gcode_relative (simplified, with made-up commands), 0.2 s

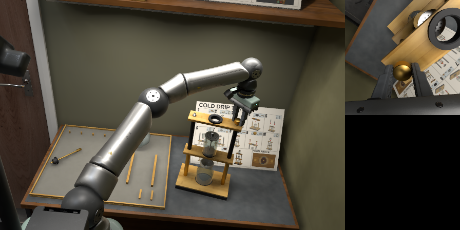R 488 -484 1161, 0 0 -100, 75 66 0, 28. Base. Camera -553 -210 1910, 81 -2 -59, 4 -100 8

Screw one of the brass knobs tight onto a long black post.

G91 G1 X0.0 Y0.0 Z0.0 A0.0 B0.0 C-0.3 S21.1
